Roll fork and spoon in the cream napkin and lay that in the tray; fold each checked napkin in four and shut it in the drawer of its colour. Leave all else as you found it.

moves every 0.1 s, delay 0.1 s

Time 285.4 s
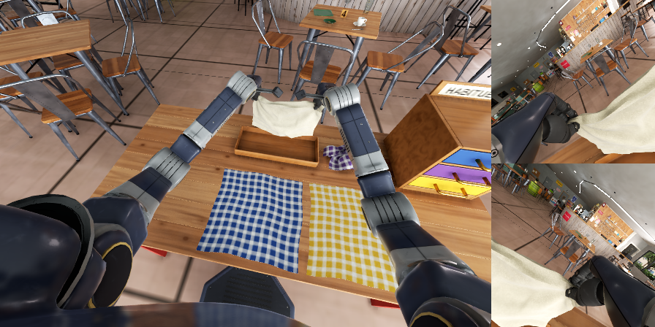C555 R564608398507593535518464592000t515541625i522552626m504549626r487546622l472549610e578600286 L506609410508593535482536408000t517453622i522440628m504453624r488453622l473451610e445597315 E512554

B505500500
B505500500
B505500500
B505500500
B505500500
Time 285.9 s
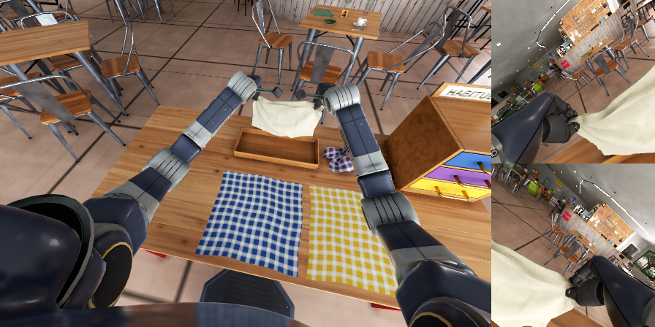C555 R564608398507593535518464592000t515541625i522552626m504549626r487546622l472549610e578600286 L506609410508593535482536408000t517453622i522440628m504453624r488453622l473451610e445597314 E512554

B505499500
B505499500
B505500500
L500499499 B505500500
B506500500
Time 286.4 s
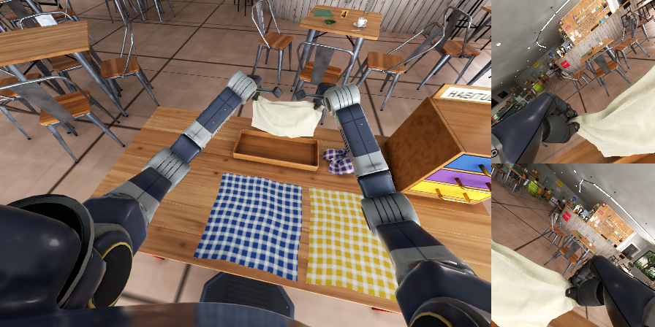C555 R564608398507593535518464592000t515541625i522552626m504549626r487546622l472549610e578600286 L506609410508593535482536408000t517453622i522440628m504453624r488453622l473451610e445597314 E512554

B505500500
B505500500
B505500500
B504500500
B503500500
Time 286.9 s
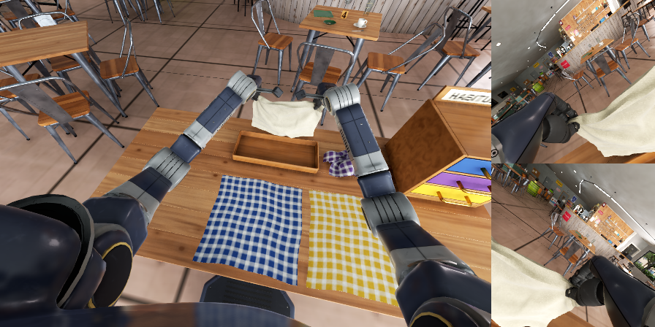C555 R564608398507593535518464592000t515541625i522552626m504549626r487546622l472549610e578600286 L506609410508593535482536408000t517453622i522440628m504453624r488453622l473451610e445597314 E512554

B503500500
B503500500
B503500500
B503500500
hold
